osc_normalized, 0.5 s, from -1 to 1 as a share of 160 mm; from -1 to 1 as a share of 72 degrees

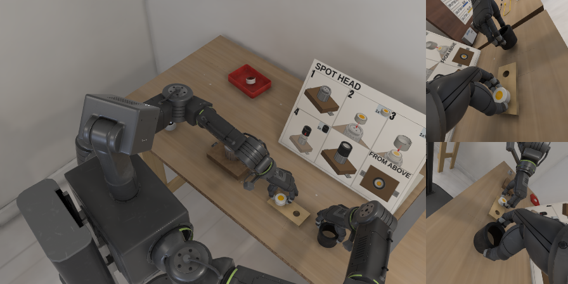R 475 -274 52, 0 0 -100, 0 100 0, 48, tips 13 8 105, 20 70 105, 6 69 105, -8 36 47, -18 35 43. L 461 -101 30, 0 0 -100, -64 76 0, 28, tips 12 -17 104, 20 -58 105, 5 -57 105, -8 -34 49, -18 -34 44. Base. Camera -114 -587 1156, 37 53 -76, 78 -62 -5

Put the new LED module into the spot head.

[0.000, 0.000, 0.000, 0.000, 0.000, 0.000, 0.17, 0.000, 0.000, 0.000, 0.000, 0.000, 0.000, 0.000, 0.000, 0.000, 0.000, 0.000, 0.000, 0.000, 0.000, 0.000, -0.004, 0.008, 0.229, 0.000, 0.000, 0.000, 0.67, 0.000, 0.000, 0.000, 0.000, 0.000, 0.000, 0.000, 0.000, 0.000, 0.000, 0.000, 0.000, -0.001, -0.005, -0.010, 0.000, 0.000, 0.000]
